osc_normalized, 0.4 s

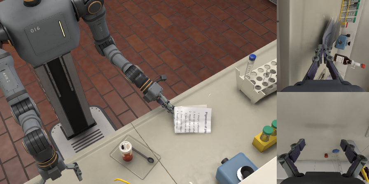R 642 -217 1016, 27 0 -96, 0 100 0, 106. L 550 305 929, 82 30 -48, 45 16 88, 2. Camera 1173 -160 2029, -56 28 -78, 53 84 -8

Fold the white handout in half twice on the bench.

[0.000, 0.000, 0.000, 0.000, 0.000, 0.000, -1.00, -0.016, -0.006, 0.005, 0.000, 0.000, 0.000, 0.63]
